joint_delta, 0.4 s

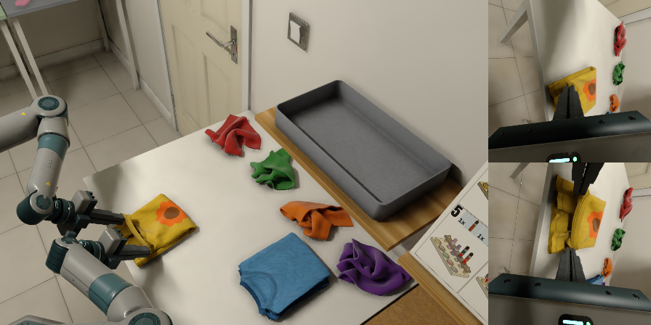R joints 89 33 -107 141 -148 89 16, 552 -93 50, 70 12 -71, 70 9 71, 2. L joints 83 21 -100 139 35 -106 28, 534 51 51, 71 -2 -70, 70 9 71, 3. Torso joints 583. Base. Camera 439 -799 1115, 37 58 -73, 84 -54 0

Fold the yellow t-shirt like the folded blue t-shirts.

R493500496502489503503498 L493497495500492496505497 B500500500
